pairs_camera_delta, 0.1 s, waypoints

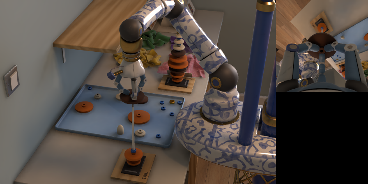R -21 12 1558, 1 85 53, -20 -52 83, 16, tips 0 -17 131, 14 7 131, -14 8 132. Base. Camera 1184, -1 -84 -54

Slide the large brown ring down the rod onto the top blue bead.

position x=+1 y=+5 z=+5 rotation rx=+0.4 ry=-0.3 rz=+0.6 grip=-14 thumb thumb_x=+0 thumb_y=+7 thumb_z=-4 index index_x=-8 index_y=-6 index_z=-5 middle middle_x=+8 middle_y=-6 middle_z=-6 | base forward=+0 left=+0 turn_left=+0.0
